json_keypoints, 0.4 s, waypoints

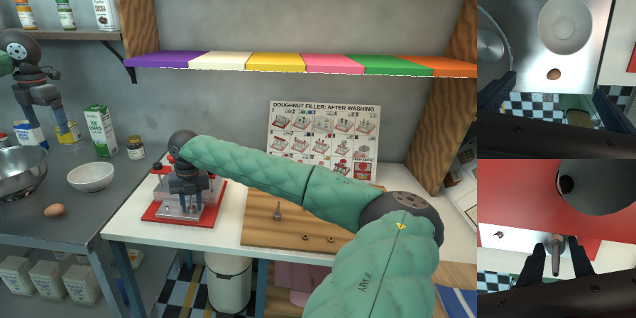R 722 36 47, 1 0 -100, 54 -84 0, 34. L 674 459 270, 0 0 -100, 0 -100 0, 110. Base. Camera 202 -290 551, 83 28 -49, 32 -95 1
{"right": {"points": [721.6, 36.4, 167.1, 707.6, 58.9, 47.0, 736.8, 13.6, 47.2]}, "left": {"points": [674.3, 458.9, 390.3, 674.1, 393.9, 270.3, 674.0, 523.9, 270.4]}, "base": [0.0, 0.0, 0.000]}

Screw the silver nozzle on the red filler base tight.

{"right": {"points": [721.3, 35.5, 165.7, 709.8, 45.9, 45.6, 733.8, 24.9, 45.7]}, "left": {"points": [674.0, 458.4, 390.0, 673.8, 393.5, 270.0, 673.7, 523.5, 270.1]}}
